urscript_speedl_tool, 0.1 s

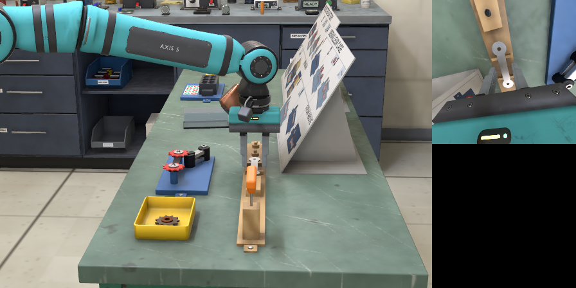R 80 526 1401, 0 100 0, -100 0 7, 33. Camera 556, 0 33 94, 100 1 0

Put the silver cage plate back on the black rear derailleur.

speedl(in_tool([-0.003, -0.001, 0.010, 0.00, 0.00, 0.00]), a=5)
rq_move(178)
